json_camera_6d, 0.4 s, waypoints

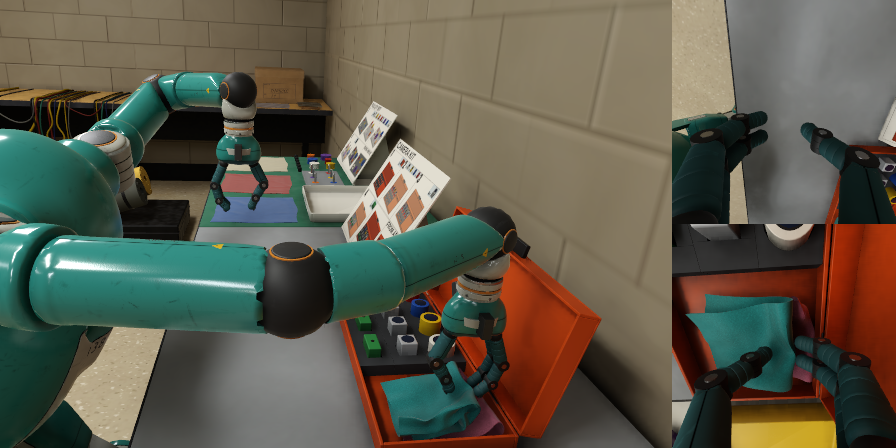R 187 233 762, -5 94 33, 99 1 15, 25, tips 0 -22 145, 12 20 146, -12 20 146. L -208 -46 1113, -6 94 34, 99 1 15, 36, tips 0 27 146, 12 -26 147, -12 -26 147. Base. Camera 518, 5 -94 -34
{"right": {"position": [0.187, 0.233, 0.762], "rotation": [-0.136, -0.339, 0.931, 0.989, 0.005, 0.147], "gripper": 0.025, "thumb": [0.000, -0.022, 0.145], "index": [0.012, 0.020, 0.146], "middle": [-0.012, 0.020, 0.146]}, "left": {"position": [-0.208, -0.046, 1.113], "rotation": [-0.136, -0.341, 0.930, 0.989, 0.011, 0.149], "gripper": 0.036, "thumb": [0.000, 0.027, 0.146], "index": [0.012, -0.026, 0.147], "middle": [-0.012, -0.026, 0.147]}, "base": [0.000, 0.000, 0.000]}

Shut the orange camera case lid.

{"right": {"position": [0.184, 0.142, 0.741], "rotation": [-0.136, -0.344, 0.929, 0.985, -0.149, 0.089], "gripper": 0.024, "thumb": [0.000, -0.022, 0.146], "index": [0.012, 0.020, 0.146], "middle": [-0.012, 0.020, 0.146]}, "left": {"position": [-0.208, -0.046, 1.113], "rotation": [-0.136, -0.341, 0.930, 0.989, 0.011, 0.149], "gripper": 0.036, "thumb": [0.000, 0.027, 0.146], "index": [0.012, -0.026, 0.147], "middle": [-0.012, -0.026, 0.147]}, "base": [0.000, 0.000, 0.000]}
